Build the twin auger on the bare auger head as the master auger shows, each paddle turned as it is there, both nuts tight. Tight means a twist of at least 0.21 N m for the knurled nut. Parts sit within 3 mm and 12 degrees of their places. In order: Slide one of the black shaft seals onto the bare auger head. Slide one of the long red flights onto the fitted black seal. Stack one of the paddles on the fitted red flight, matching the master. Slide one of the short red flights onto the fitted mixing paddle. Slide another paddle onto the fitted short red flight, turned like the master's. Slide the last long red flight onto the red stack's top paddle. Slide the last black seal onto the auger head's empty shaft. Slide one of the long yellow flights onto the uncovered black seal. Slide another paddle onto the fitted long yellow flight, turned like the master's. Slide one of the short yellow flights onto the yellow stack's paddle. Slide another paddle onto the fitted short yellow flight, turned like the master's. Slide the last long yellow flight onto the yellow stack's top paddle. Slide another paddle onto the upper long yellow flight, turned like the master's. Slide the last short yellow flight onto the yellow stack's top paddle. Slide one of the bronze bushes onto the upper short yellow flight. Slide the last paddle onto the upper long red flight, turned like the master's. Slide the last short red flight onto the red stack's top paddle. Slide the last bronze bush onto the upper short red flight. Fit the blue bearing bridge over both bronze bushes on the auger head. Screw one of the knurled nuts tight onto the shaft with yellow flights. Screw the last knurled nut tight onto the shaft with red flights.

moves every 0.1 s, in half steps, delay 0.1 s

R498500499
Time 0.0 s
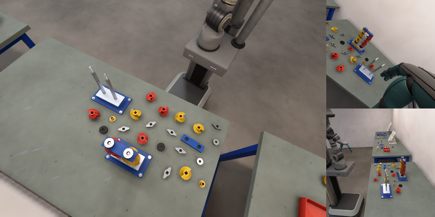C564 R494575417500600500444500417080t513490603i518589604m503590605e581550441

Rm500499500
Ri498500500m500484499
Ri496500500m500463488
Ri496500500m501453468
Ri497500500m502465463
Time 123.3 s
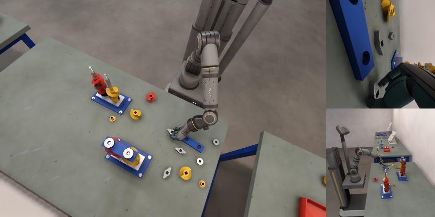C564 R525681298449579534445500416013t513519605i512555607m505536562e553604373

Rt500507498i501491497m500500499
Rt501512497i502487495m500500497
R499496502t501514496i502487495
R497476501i502488496m500500497
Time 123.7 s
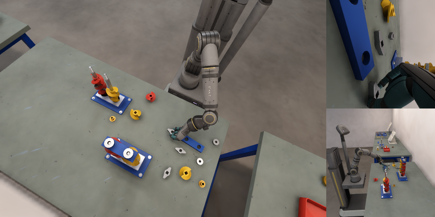C564 R525681298449579534445500416013t513519605i513553605m505537561e553604373

R490450505m500500497
R467422514500498500500t501513497
R442404526
R416396538500496500500m500500497
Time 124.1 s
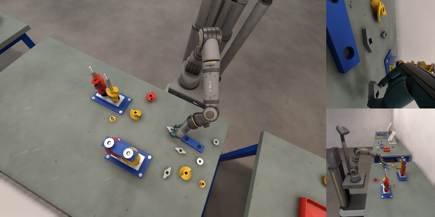C564 R522672299448579533446500416012t513520604i513553605m506537557e554603377

R403396544500496500500
R396396548500494500500
R396394546499494502500m500500498
R399392544499494502500
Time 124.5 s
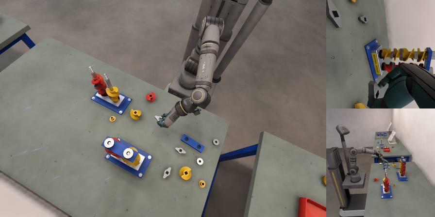C564 R503652308447579531449500414012t513520604i513553605m506537554e558600391

R402390543501494503500
R403388544502494501500m500501499
R403388544502494501500
R400398553500494500500
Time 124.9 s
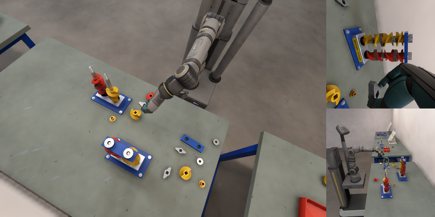C564 R486632315446579530452500412013t513520604i513553605m506538553e558600394

R394412564
R386430576499496502500
R384444579
R384456581
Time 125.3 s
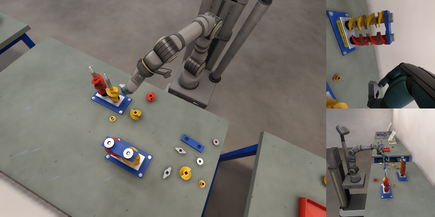C564 R466618327445579528454500411013t513520604i513553605m506538553e554600393

R393468578
R416490561
R445512540
R474518518
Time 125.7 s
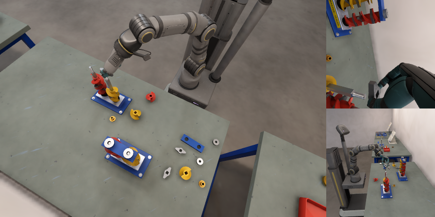C564 R451615338445579528455500411013t513520604i513553605m506538553e549601390

hold
R497502501
hold
hold
hold
